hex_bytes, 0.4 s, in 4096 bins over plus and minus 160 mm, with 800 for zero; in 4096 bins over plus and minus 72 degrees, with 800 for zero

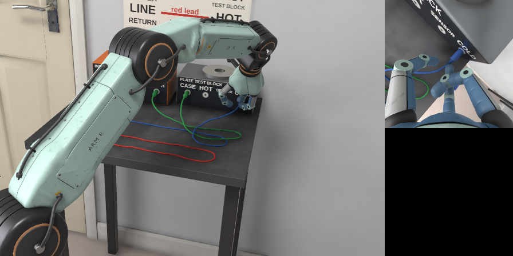R 170 512 1129, -1 89 46, 100 0 4, 19, tips 0 -30 141, -18 -10 95, 0 2 141. Camera 1366, 3 47 88, 100 -6 0

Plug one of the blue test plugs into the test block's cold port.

7EA6086E4842807776DE8800800800800800800800800800
